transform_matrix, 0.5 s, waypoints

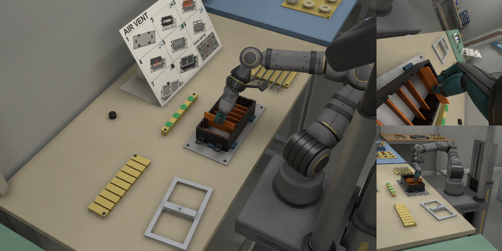R 349 -47 941, 30 4 -95, -5 100 2, 0, tips 13 33 105, 20 46 106, 5 45 105. Base. Camera -81 847 1922, 37 -60 -71, -86 -51 -2
matrix: -0.952 -0.047 0.302 0.349 -0.038 0.999 0.036 -0.047 -0.304 0.022 -0.953 0.941; gripper: 0.000; thumb: 0.013 0.033 0.105; index: 0.020 0.046 0.106; middle: 0.005 0.045 0.105
base: 0.000 0.000 0.000

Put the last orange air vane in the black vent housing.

matrix: -0.959 -0.066 0.275 0.349 -0.058 0.998 0.035 -0.047 -0.276 0.018 -0.961 0.941; thumb: 0.013 0.041 0.103; index: 0.020 0.042 0.105; middle: 0.005 0.040 0.103
